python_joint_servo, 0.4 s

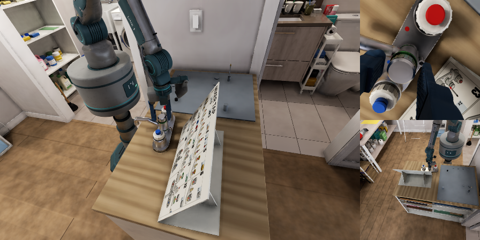R joints 30 40 113 -1 27 41, 465 -251 101, 0 -1 -100, 94 34 0, 48. Torso joints 305. Base. Camera 694 -761 615, -23 68 -70, 97 24 -8
arm.servo_j([0.521, 0.699, 1.969, -0.009, 0.467, 0.708])
arm.gripper.move(0.048)
torso.move(0.305)
base.move(0.000, 0.000, 0.000)

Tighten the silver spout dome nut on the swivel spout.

arm.servo_j([0.517, 0.689, 1.992, 0.006, 0.452, 0.398])
